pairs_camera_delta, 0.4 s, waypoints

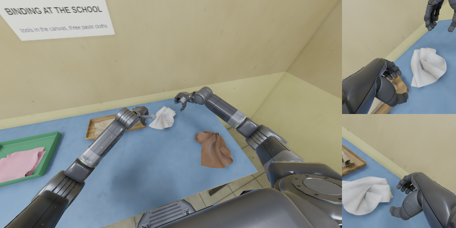R 52 -54 763, -25 59 77, -43 -78 45, 50, tips 15 15 125, 21 79 125, 4 80 125, -12 79 122, -28 82 109. L -151 32 701, 8 53 85, 1 85 -53, 50, tips 15 -14 124, 21 -79 126, 4 -79 125, -12 -80 121, -27 -82 109. Base. Camera 664, 0 -69 -73

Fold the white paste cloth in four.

R: position x=-1 y=+35 z=+36 thumb thumb_x=+0 thumb_y=+0 thumb_z=+0 index index_x=+0 index_y=+0 index_z=+0 middle middle_x=+0 middle_y=+0 middle_z=+0 ring ring_x=+0 ring_y=+0 ring_z=+0 little little_x=+0 little_y=+0 little_z=+0 | L: position x=-1 y=+34 z=+37 grip=-1 thumb thumb_x=+0 thumb_y=+0 thumb_z=+0 index index_x=+0 index_y=+0 index_z=+0 middle middle_x=+0 middle_y=+0 middle_z=+0 ring ring_x=+0 ring_y=+0 ring_z=+0 little little_x=+0 little_y=+0 little_z=+0 | base forward=+0 left=+0 turn_left=+0.0
